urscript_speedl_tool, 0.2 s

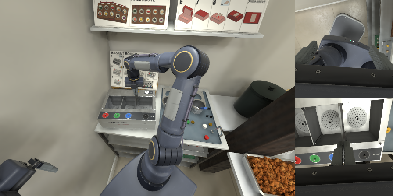R -79 509 502, 0 100 -1, 100 0 -3, 2. L -311 383 -3, 0 100 0, 40 0 92, 110. Base. Head -47 48. Camera 765, 0 74 67, 100 0 0

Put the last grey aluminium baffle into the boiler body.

speedl(in_tool([0.011, -0.005, 0.017, -0.01, -0.16, 0.00]), a=5) # right
rq_move(254) # right
speedl(in_tool([0.000, 0.000, 0.000, 0.00, 0.00, 0.00]), a=5) # left
rq_move(0) # left
set_base([0.000, 0.000, 0.00])
set_head([0.00, 0.00])
